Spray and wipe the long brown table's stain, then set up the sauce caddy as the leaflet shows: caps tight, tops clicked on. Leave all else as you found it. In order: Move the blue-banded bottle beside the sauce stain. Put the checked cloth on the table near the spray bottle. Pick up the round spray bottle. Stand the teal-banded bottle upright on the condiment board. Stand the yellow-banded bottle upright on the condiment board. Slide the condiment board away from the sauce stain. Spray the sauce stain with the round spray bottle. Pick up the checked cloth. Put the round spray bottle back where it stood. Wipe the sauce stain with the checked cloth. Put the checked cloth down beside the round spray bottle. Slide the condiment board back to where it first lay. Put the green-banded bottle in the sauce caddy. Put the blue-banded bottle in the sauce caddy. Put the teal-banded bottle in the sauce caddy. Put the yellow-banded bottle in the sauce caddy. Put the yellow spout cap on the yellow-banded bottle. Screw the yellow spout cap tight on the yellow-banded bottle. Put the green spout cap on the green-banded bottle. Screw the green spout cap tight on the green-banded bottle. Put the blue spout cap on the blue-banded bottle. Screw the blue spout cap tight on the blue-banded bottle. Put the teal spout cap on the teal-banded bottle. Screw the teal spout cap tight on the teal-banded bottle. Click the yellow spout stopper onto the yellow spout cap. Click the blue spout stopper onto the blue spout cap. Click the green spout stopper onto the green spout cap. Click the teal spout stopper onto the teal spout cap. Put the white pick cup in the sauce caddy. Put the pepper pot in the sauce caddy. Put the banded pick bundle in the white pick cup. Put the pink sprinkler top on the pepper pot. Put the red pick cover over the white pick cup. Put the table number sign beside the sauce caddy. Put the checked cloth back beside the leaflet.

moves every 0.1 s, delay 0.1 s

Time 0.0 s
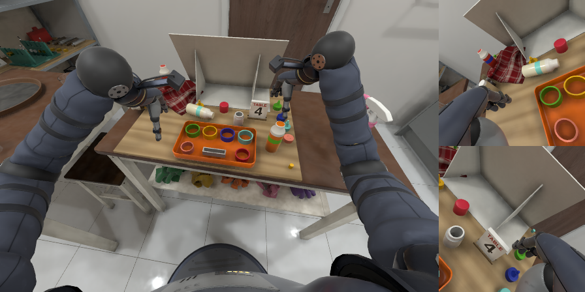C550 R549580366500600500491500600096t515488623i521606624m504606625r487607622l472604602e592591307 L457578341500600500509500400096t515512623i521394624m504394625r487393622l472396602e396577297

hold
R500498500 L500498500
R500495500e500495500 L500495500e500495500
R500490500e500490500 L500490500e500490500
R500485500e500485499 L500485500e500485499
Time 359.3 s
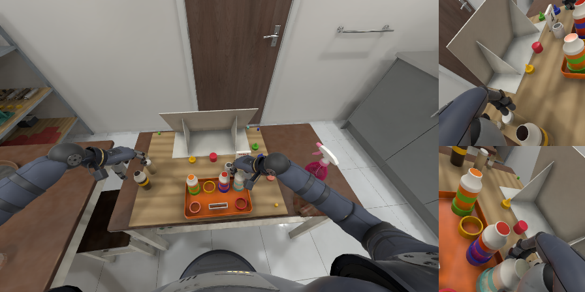C550 R521650335499600498432501573038t515519624i524572626m506572625r490543556l478542551e602614271 L416634335499600500443499418066t515493624i524413625m506413625r490460566l478461559e367582245

Rt500502500i500499500m500499500
Rt500499500i500501500m500501500
Rt500498500i500503500m500503500
Rt500498500i500504500m500504500
Rt500495500i500507500m500507500r500499501l500499501
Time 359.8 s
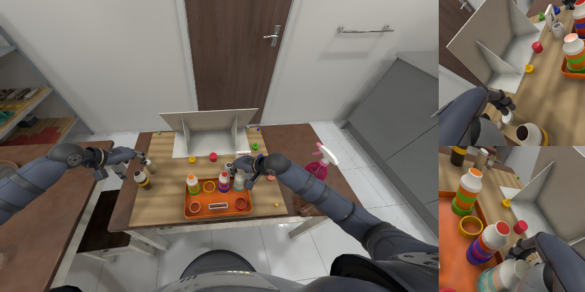C550 R521650335499600498432501573042t515517624i524574626m506573626r490543556l478542551e602614271 L416634335499600500443499418066t515493624i524413625m506413625r490460566l478461559e367582245

Rt500491500i500510500m500510500r500499502
Rt500494500i500507500r500498506l500499504
Rr500499504
Rr500499507l501499506
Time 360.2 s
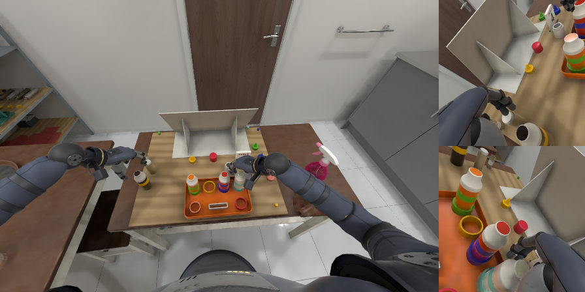C550 R521650335499600498432501573059t515509624i524584626m507583626r490542558l478540552e602614271 L416635335499600500443499418066t515493624i524413625m506413625r490460566l478461559e367582245

Rr500499505
Rr500499503l501499504
R503495501r500500502 L499504500
R509482503500502500500r500500501 L499515501
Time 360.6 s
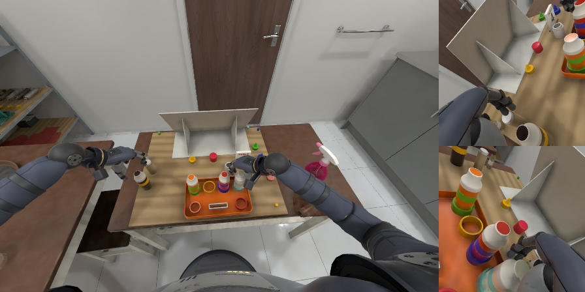C550 R521650335499600498432501573060t515509624i524584626m507584625r490540565l479539558e602614271 L416634335499600500443499418066t515493624i524413625m506413625r490460566l478461559e367582245

R519474506500503500500 L499525501
R531480509500505500500 L499528501
R542489513501507500500 L499527500
R547493514501508499500 L500526499e504507501
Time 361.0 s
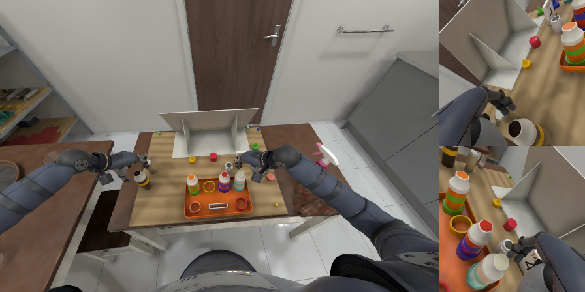C550 R529642337499600498435501576060t515509624i524584626m507584625r490540566l479539559e607609272 L416643335500600500443499418066t515493624i524413625m506413625r490460566l478461559e369586245

R547494513500508499500 L500522499t500495500i500505500m500505500
R546494514500508500500 L500512500
R546495514501508500500 Lt500495500i500505500m500505500
R547495514501508499500 Lt500496500i500505500m500505500
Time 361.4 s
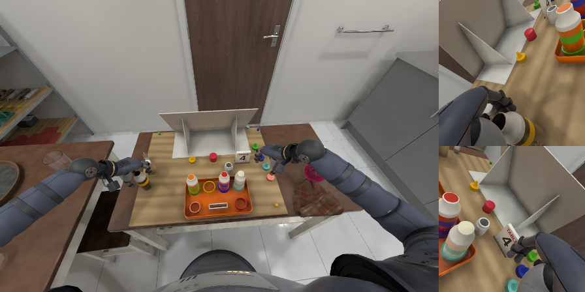C550 R549639343499600499445500584060t515509624i524584626m507584625r490540566l479539559e618600266 L416652335499600499443499418059t515490624i524416625m506416626r490460566l478461559e370589245

R540495511500507499500 Lt500496500i500505500m500505500
R522497506 Lt500496500i500505500m500505500
Lt500496500i500505500m500505500
Lt500496500i500505500m500505500
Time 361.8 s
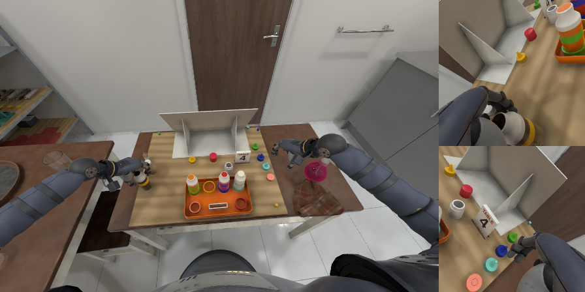C550 R564637348499600500453500588060t515509624i524584626m507584625r490540566l479539559e624593263 L415652335499600500443499418048t515485624i523422626m506422626r490460566l478461559e370589245

Lt500496500i500505500m500505500
Lt500496500i500500499m500506500
Lt500501500i500499500m500506500
Lt500497499i500503499m500502499
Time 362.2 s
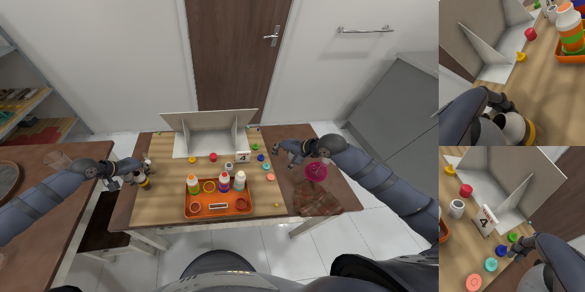C550 R564637348500600500453500588060t515509624i524584626m507584625r490540566l479539559e624593263 L416652335499600500443499418040t515482625i524426625m506428626r490460566l478461559e370589245

L500500500t501488498i500507499m500504498r500500498l501500498
Lt501484498i499508499m500505498r500500497
Lt501485498l501500497
Lt501485497i499508499m500506498r500500497
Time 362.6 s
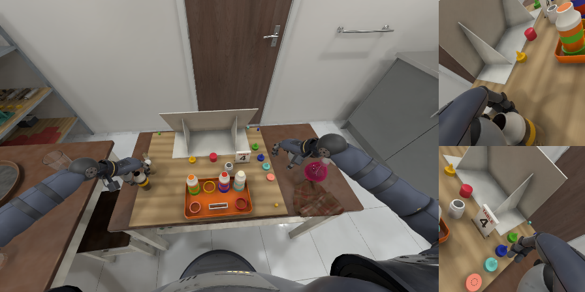C550 R564637348500600500453500588060t515509624i524584626m507584625r490540566l479539559e624593263 L416652335499600500443499418038t515481624i524427625m506429625r490460564l479461558e370589245

Lt501485497m500507498r500500497l501500497
L501499500t501484497r500500497
L505486500i499509498m500507497r500500497l500500498
L512469500m500508497r500500497l500500498
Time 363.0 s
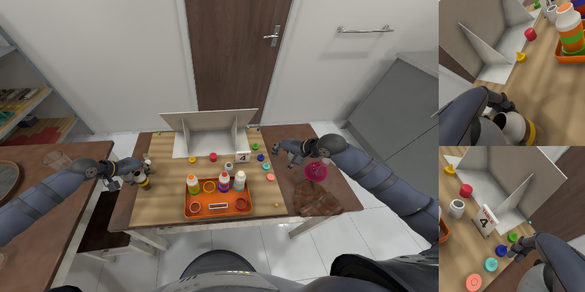C550 R564637348500600500453500588060t515509624i524584626m507584625r490540566l479539559e624593263 L416652335499600499443499418038t515481624i524427625m506429625r491460560l480461554e370589245

L525463499500499500500t501481496i499510498m500509497
L538467498500498500500t501479495i499511498m500509497r500499498l500499498
L546471497500498500500
L547472498500498500500r499499499
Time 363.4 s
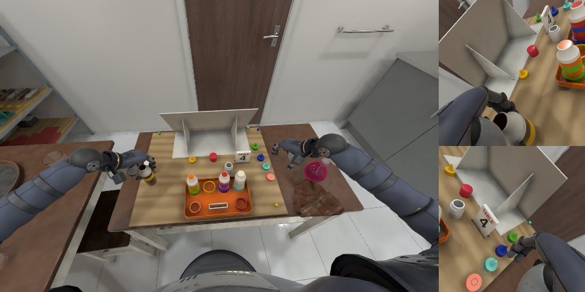C550 R564637348500600500453500588060t515509624i524584626m507584625r490540566l479539559e624593263 L428638335499600500444499417037t515481624i524427625m506429625r491460558l479460552e370588248

L547472498500498499500r499499499l500499499
L547472498500498499500
L547473497500498500500
L547473498500498500500r500498499l500499500
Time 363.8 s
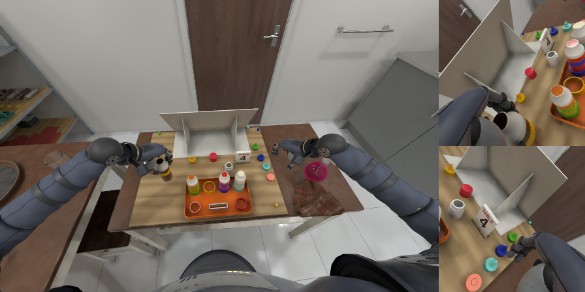C550 R564637348500600500453500588060t515509624i524584626m507584625r490540566l479539559e624593263 L448626334500600500447500415037t515481624i524427625m506429625r490459557l478459551e377595258

L547473498500498500500
L547472498500498500500
L548472497500498500500
L547473497500498500500
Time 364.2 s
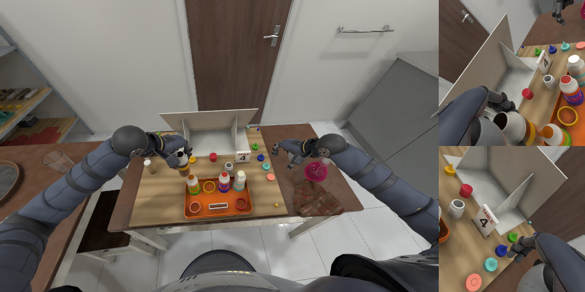C550 R564637348500600500453500588060t515509624i524584626m507584625r490540566l479539559e624593263 L468614333500600500450500414037t515481624i524427625m506429625r490457556l478458551e390600275

L544483497
L540496498500499500500
L527511498
L512524499500499499500
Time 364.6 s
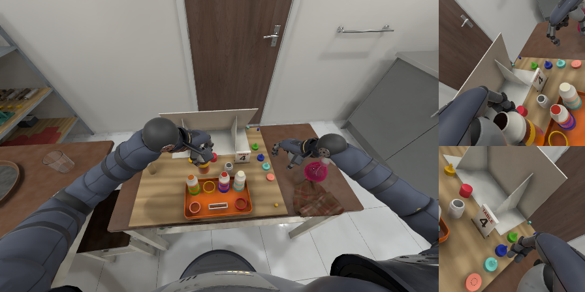C550 R564637348500600500453500588060t515509624i524584626m507584625r490540566l479539559e624593263 L486609332500600500451500413037t515481624i525427625m506429625r490457556l478458551e406601289

L502531499
L499532499
L499531500
L500531500t503479495i498511497
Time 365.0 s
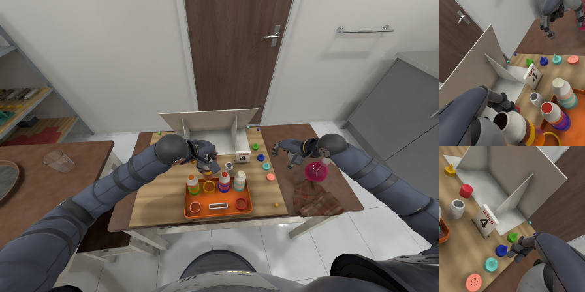C550 R564637348500600500453500588060t515509624i524584626m507584625r490540566l479539559e624593263 L488623332501600500452500412037t515481624i525427625m506429625r490457556l478458551e408606285

L501531499
L500531499
L499531500
L499530500e497506490
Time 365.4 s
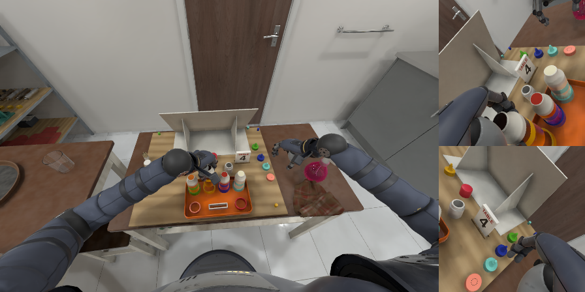C550 R564637348500600500453500588060t515509624i524584626m507584625r490540566l479539559e624593263 L488636332500600500452500412037t516480624i524427625m506429625r490457556l478458551e406611278

L500520499
L500507500
hold
hold
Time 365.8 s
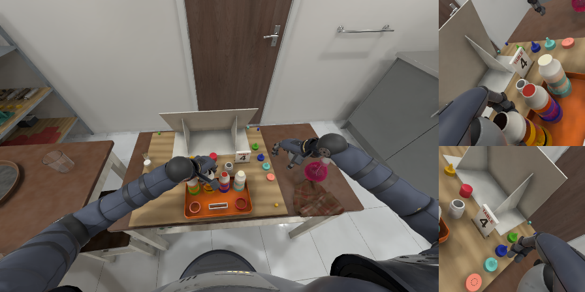C550 R564637348500600500453500588060t515509624i524584626m507584625r490540566l479539559e624593263 L488643332501600500452500412037t516480624i524427625m506429625r490457556l478458551e405612275

hold
L499501500
L498504501499500499500
L498505501t501480496i498512498
L499505500
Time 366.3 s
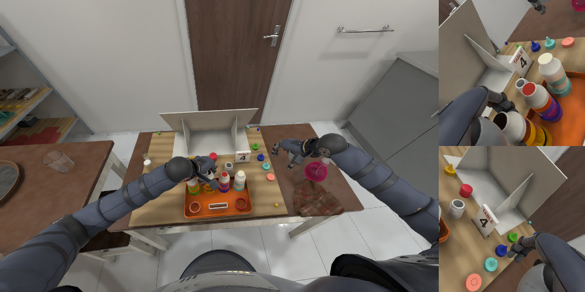C550 R564637348500600500453500588060t515509624i524584626m507584625r490540566l479539559e624593263 L487644332501600499452500412037t516480624i524427625m506429625r490457556l478458551e405612275

L500505500
L500505500
L500505499
L500505499
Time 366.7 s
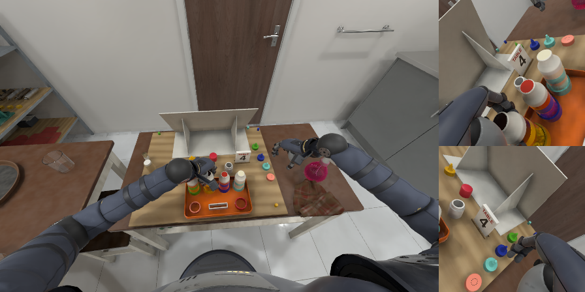C550 R564637348500600500453500588060t515509624i524584626m507584625r490540566l479539559e624593263 L487646332501600499452500412037t516481624i524427625m506430625r490457556l478458551e405613274

L500506500
L500505500
L500505500t500479495
L500505500
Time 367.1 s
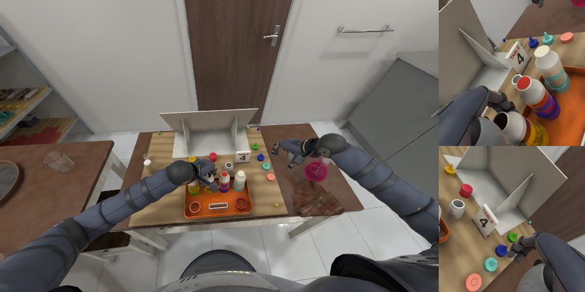C550 R564637348500600500453500588060t515509624i524584626m507584625r490540566l479539559e624593263 L488649332501600499452500412037t516481624i524427625m506430625r490457556l478458551e405614273

hold
hold
L500501500t501482496i499510498m500507498
Lt500493499i499504499m500503499
L500500500t500501500i500499500m500499500
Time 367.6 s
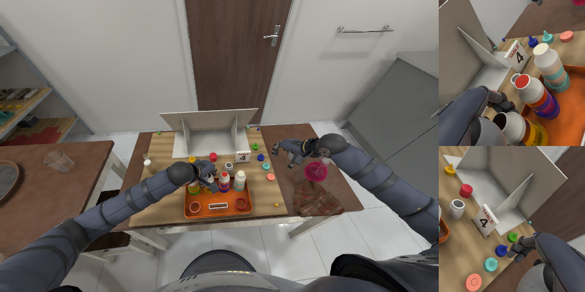C550 R564637348500600500453500588060t515509624i524584626m507584625r490540566l479539559e624593263 L488650332501600499452500412037t515481624i524427625m506429625r490457556l478458551e405614272

Lt500502500i500498500m500498500
Lt500503500i500497500m500497500
Lt500503500i500496500m500496500
Lt500509500i500491500m500489500r500502504l501502502
Lt500507500r500501503l501502503
Lr500502507l501502506
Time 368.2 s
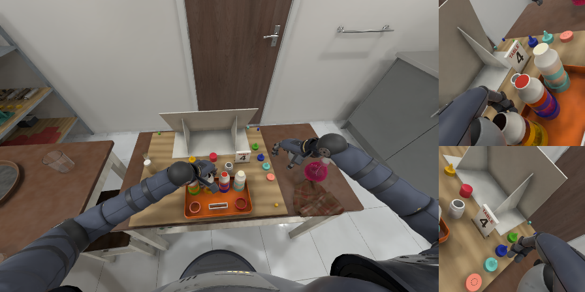C550 R564637348500600500453500588060t515509624i524584626m507584625r490540566l479539559e624593263 L488650332501600499452500412050t515486624i524421625m506422625r490458557l478459551e405614272

hold
Lr500500504l500501503
Lr500500502l500500502
L500499500r500500502l500500502
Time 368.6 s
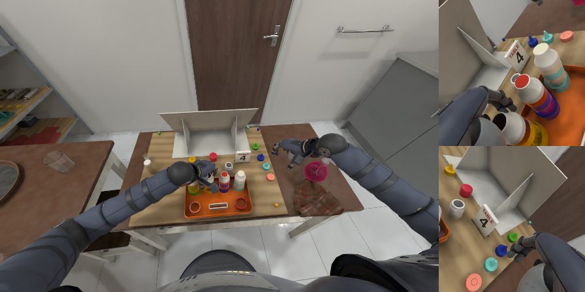C550 R564637348500600500453500588060t515509624i524584626m507584625r490540566l479539559e624593263 L488650332501600499452500412060t514491624i524416625m506416625r490459564l479461557e405614272

L500485500
L500467500
L499456500r500500501
L499456501500502500500t501499500
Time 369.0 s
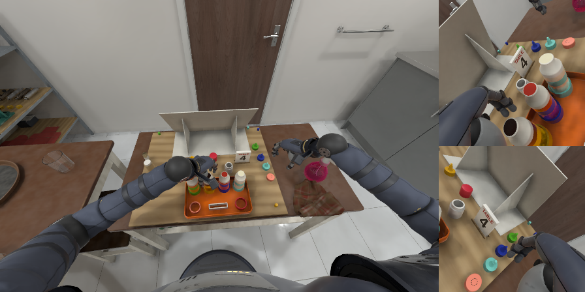C550 R564637348500600500453500588060t515509624i524584626m507584625r490540566l479539559e624593263 L488641332502600499452500412060t514491624i524416625m506416625r490459565l479461559e405613275

L494467510502509501500
L488483520504518502500
L483501526506524503500t500499500
L482514529507526503500
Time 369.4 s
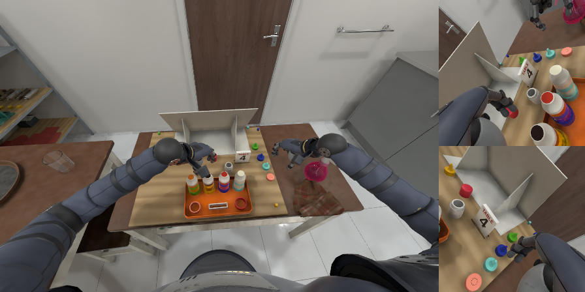C550 R564637348500600500453500588060t515509624i524584626m507584625r490540566l479539559e624593263 L484630338499600503437502422059t515491624i524416625m506416625r490459566l479461559e402606281

L481521529507526503500i500501500m500501500
L481522529507525503500t500499500
L481522529507525503500t500495500i500502500m500502500r500500499
L481522529507526503500t500499500r500501500
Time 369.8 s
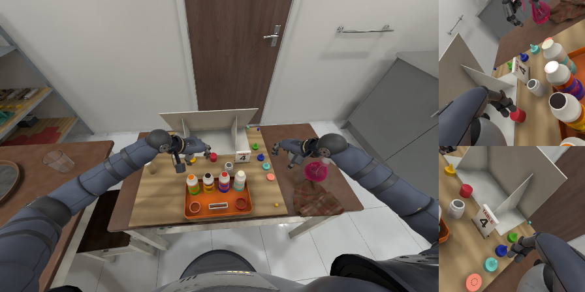C550 R564637348500600500453500588060t515509624i524584626m507584625r490540566l479539559e624593263 L476638351498599514413505452058t515490624i524417625m506417625r490459566l479461559e396600282

L481521529507526503500
L481521528507526504500t500501500
L481521528507526504500
L483521528507526503500
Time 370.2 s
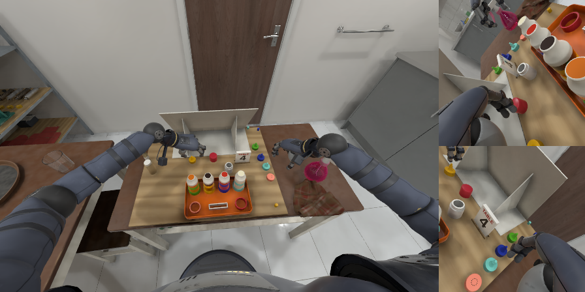C550 R564637348500600500453500588060t515509624i524584626m507584625r490540566l479539559e624593263 L468648363500597524401502488055t515488624i524418625m506418625r490460566l479461559e398596287

L489514519505518502500
L495506507
hold
L499499499501500500500
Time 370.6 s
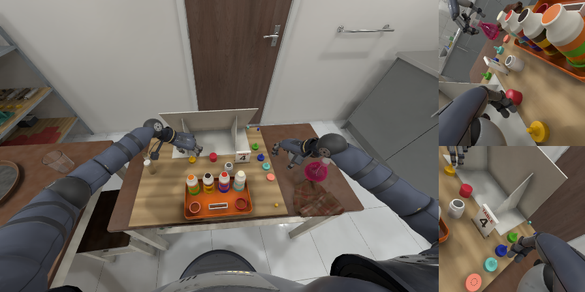C550 R564637348500600500453500588060t515509624i524584626m507584625r490540566l479539559e624593263 L464652370503596529400500509055t515489624i524418625m506418625r490460566l479461559e404596292

hold
R500500501
hold
hold
